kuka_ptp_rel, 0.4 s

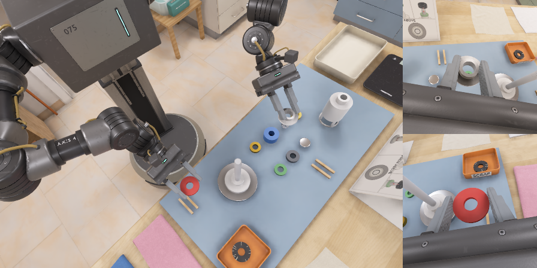R joints 93 15 -105 110 -59 -58 -20, 619 -35 174, 81 21 -54, 25 -97 0, 55. L joints 92 57 -88 118 -50 -39 -53, 642 296 261, 83 -14 -55, -17 -99 0, 30. Torso joints 806. Base. Camera 831 -43 840, -44 17 -88, 57 81 -12

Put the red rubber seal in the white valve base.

R: PTP_REL {A1 4.93, A2 -4.04, A3 4.25, A4 -4.52, A5 -0.82, A6 7.96, A7 -2.94}
R: GRIP(49.0)
L: PTP_REL {A1 0.80, A2 -0.13, A3 0.18, A4 0.00, A5 -1.05, A6 0.52, A7 0.78}
L: GRIP(26.9)
SET_torso({t1 -5.7})
